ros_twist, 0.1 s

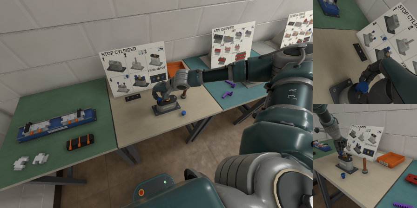R 510 -189 122, -1 0 -100, 83 56 -1, 18, tips 17 29 124, 24 63 125, 7 63 125, -10 43 56, -22 41 51. Base. Head -20 55. Camera 121 -28 671, 54 -20 -82, -34 -94 0

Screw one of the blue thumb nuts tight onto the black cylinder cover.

twist: {linear: {x: 0.000, y: 0.002, z: 0.010}, angular: {x: 0.01, y: 0.00, z: -1.42}}
gripper: {position: 0.003}
thumb: {thumb_x: 0.000, thumb_y: 0.000, thumb_z: 0.000}
index: {index_x: 0.000, index_y: 0.000, index_z: 0.000}
middle: {middle_x: 0.000, middle_y: 0.000, middle_z: 0.000}
ring: {ring_x: 0.000, ring_y: 0.000, ring_z: 0.000}
little: {little_x: 0.000, little_y: 0.000, little_z: 0.000}
cmd_vel: {linear: {x: 0.000, y: 0.000}, angular: {z: 0.00}}
head: {pan: 0.00, tilt: 0.00}
